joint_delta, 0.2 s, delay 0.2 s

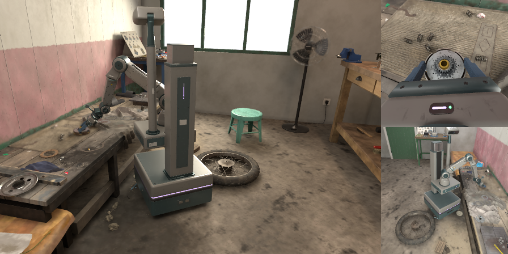R joints -62 47 -6 113 147 34 19, 348 553 44, 17 75 -64, 98 -22 0, 97. Torso joints 144. Base. Camera -1602 586 750, 85 -39 -35, -40 -91 3

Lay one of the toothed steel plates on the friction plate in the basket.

R499497500502500500500489
